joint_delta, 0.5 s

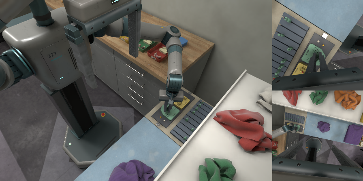R joints 130 16 -82 76 -55 115 -109, 520 -55 650, 0 0 -100, 0 -100 0, 128. L joints 63 53 -80 111 71 -85 2, 536 298 52, 0 0 -100, -82 -58 0, 13. Torso joints 782. Base. Camera 750 -243 914, -41 48 -77, 76 65 0

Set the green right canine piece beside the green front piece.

L497503500500498503498495 B500500500
